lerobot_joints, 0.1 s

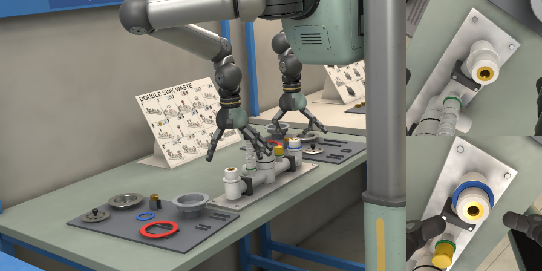R joints 75 49 -109 126 -71 -26 -48, 338 -211 127, 0 0 -100, -84 -54 0, 54, tips 0 -37 133, 23 99 133, 0 35 135, -23 102 129. L joints 90 32 -123 132 -64 -22 36, 315 146 155, 0 0 -100, 86 51 0, 126, tips 0 76 145, 23 -102 130, 0 -74 147, -23 -102 129. Torso joints 939. Base. Camera -706 1397 641, 65 -72 -25, -75 -65 -9
{"right_j1.pos": 75.0, "right_j2.pos": 48.8, "right_j3.pos": -109.0, "right_j4.pos": 126.5, "right_j5.pos": -70.6, "right_j6.pos": -25.7, "right_j7.pos": -48.0, "right_grip.pos": 43, "right_thumb_x.pos": 0.0, "right_thumb_y.pos": -37.0, "right_thumb_z.pos": 133.0, "right_index_x.pos": 23.0, "right_index_y.pos": 98.7, "right_index_z.pos": 132.6, "right_middle_x.pos": 0.0, "right_middle_y.pos": 35.0, "right_middle_z.pos": 134.5, "right_ring_x.pos": -23.0, "right_ring_y.pos": 102.3, "right_ring_z.pos": 129.0, "left_j1.pos": 89.6, "left_j2.pos": 31.6, "left_j3.pos": -122.7, "left_j4.pos": 132.1, "left_j5.pos": -64.4, "left_j6.pos": -21.9, "left_j7.pos": 36.3, "left_grip.pos": 100, "left_thumb_x.pos": 0.0, "left_thumb_y.pos": 75.9, "left_thumb_z.pos": 145.0, "left_index_x.pos": 23.0, "left_index_y.pos": -101.6, "left_index_z.pos": 130.2, "left_middle_x.pos": 0.0, "left_middle_y.pos": -74.1, "left_middle_z.pos": 146.9, "left_ring_x.pos": -23.0, "left_ring_y.pos": -102.4, "left_ring_z.pos": 129.2, "t1.pos": 938.6, "forward.pos": 0.0, "left.pos": 0.0, "turn_left.pos": 0.0}

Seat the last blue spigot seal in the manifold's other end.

{"right_j1.pos": 75.0, "right_j2.pos": 48.8, "right_j3.pos": -109.0, "right_j4.pos": 126.5, "right_j5.pos": -70.6, "right_j6.pos": -25.7, "right_j7.pos": -48.0, "right_grip.pos": 71, "right_thumb_x.pos": 0.0, "right_thumb_y.pos": -58.8, "right_thumb_z.pos": 145.3, "right_index_x.pos": 23.0, "right_index_y.pos": 102.3, "right_index_z.pos": 129.6, "right_middle_x.pos": 0.0, "right_middle_y.pos": 57.5, "right_middle_z.pos": 146.4, "right_ring_x.pos": -23.0, "right_ring_y.pos": 102.4, "right_ring_z.pos": 128.9, "left_j1.pos": 89.6, "left_j2.pos": 31.7, "left_j3.pos": -122.7, "left_j4.pos": 132.1, "left_j5.pos": -64.4, "left_j6.pos": -21.9, "left_j7.pos": 36.3, "left_grip.pos": 100, "left_thumb_x.pos": 0.0, "left_thumb_y.pos": 76.5, "left_thumb_z.pos": 144.7, "left_index_x.pos": 23.0, "left_index_y.pos": -103.4, "left_index_z.pos": 128.2, "left_middle_x.pos": 0.0, "left_middle_y.pos": -74.5, "left_middle_z.pos": 146.8, "left_ring_x.pos": -23.0, "left_ring_y.pos": -102.2, "left_ring_z.pos": 129.3, "t1.pos": 938.6, "forward.pos": 0.1, "left.pos": 0.0, "turn_left.pos": 0.0}
